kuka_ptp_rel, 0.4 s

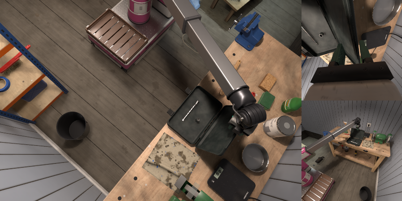R joints -58 106 386 404 7 -95 60, 612 1130 227, 0 23 -97, 0 97 23, 40. Camera 1004 840 1081, -26 -10 -96, -64 76 9

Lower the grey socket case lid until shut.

PTP_REL {A1 0.00, A2 -0.24, A3 -0.1, A4 -0.2, A5 0.00, A6 0.24, A7 -0.02}
